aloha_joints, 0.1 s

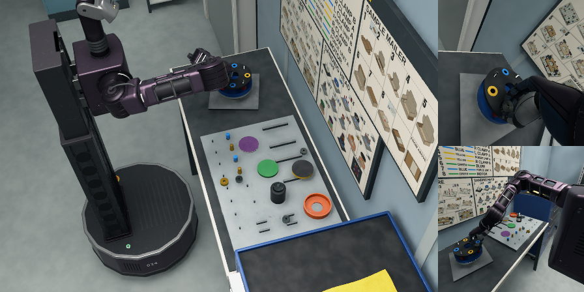R joints 104 15 -121 114 -132 56 -83, 464 56 117, 0 1 -100, 93 37 0, 17, tips 9 24 104, 21 54 105, 6 54 105, -9 36 47, -18 35 42. Torso joints 589. Base. Camera 129 -1400 1577, 12 61 -78, 96 -28 -7
[1.824, 0.265, -2.115, 1.997, -2.295, 0.975, -1.445, 0.21, 0.009, 0.024, 0.104, 0.021, 0.054, 0.105, 0.006, 0.054, 0.105, -0.009, 0.036, 0.047, -0.018, 0.035, 0.042, 0.589, 0.000, 0.000, 0.000]

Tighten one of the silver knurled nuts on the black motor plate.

[1.818, 0.250, -2.103, 1.995, -2.284, 1.029, -1.388, 0.03, 0.020, 0.049, 0.094, 0.019, 0.043, 0.102, 0.005, 0.043, 0.100, -0.009, 0.036, 0.046, -0.018, 0.035, 0.043, 0.590, 0.000, 0.000, 0.000]
